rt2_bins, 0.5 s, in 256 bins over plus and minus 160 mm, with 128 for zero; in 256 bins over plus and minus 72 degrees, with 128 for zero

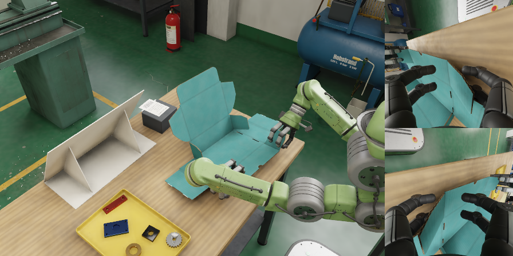R 416 -80 56, 8 66 -74, 9 74 67, 44, tips 18 -30 131, 18 30 131, -18 30 131, -18 -30 130. L 448 182 57, -8 -67 -74, 9 74 -67, 44, tips 18 30 131, 18 -30 130, -18 -30 130, -18 30 131. Base. Camera 74 871 1018, 47 -57 -67, -77 -63 0

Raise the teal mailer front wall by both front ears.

0 127 114 115 113 130 129 167 128 128 128 128 128 128 128 128 128 128 128 128 126 133 114 144 126 130 166 128 128 128 128 128 128 128 128 128 128 128 128 128 128 128
